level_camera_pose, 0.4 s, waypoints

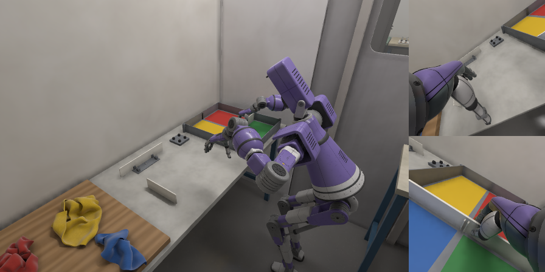R 252 910 1634, -16 98 -12, -87 -8 49, 2, tips 15 37 124, 21 55 125, 5 53 125, -13 50 122. L 56 738 1040, 0 100 0, 82 0 -57, 96, tips 15 12 123, 21 -106 124, 4 -106 125, -13 -107 122. Base. Camera 1760, -1 52 85, 100 2 0
R563727659484598488413492549002t500500500i500500500m500500500r500500500 L514684510500600500582500443096t500500500i500500500m500500500r500500500 B500500500

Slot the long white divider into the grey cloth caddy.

R563728658485598487413493549013t500493500i500508500m501510500r500511500
